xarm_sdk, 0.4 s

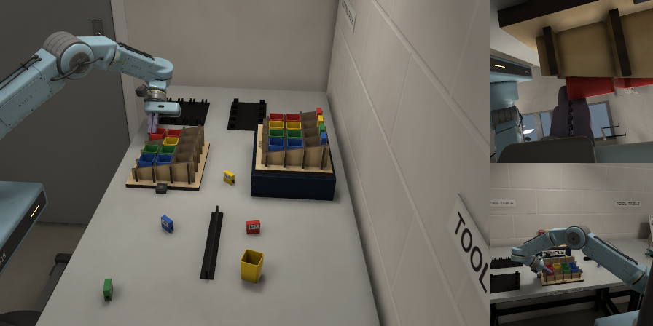R 466 373 70, 0 -77 -64, 100 -1 1, 2. Base. Camera 782 -785 731, -2 83 -55, 100 4 2
arm.set_servo_cartesian([465.7, 373.0, 69.6, 179.2, 50.4, 88.8])
arm.set_gripper_position(20)
base.move(0.0, 0.0, 0.0)

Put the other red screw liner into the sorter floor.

arm.set_servo_cartesian([465.8, 373.1, 67.2, 178.9, 50.4, 88.6])
arm.set_gripper_position(197)
base.move(0.0, 0.1, 0.0)
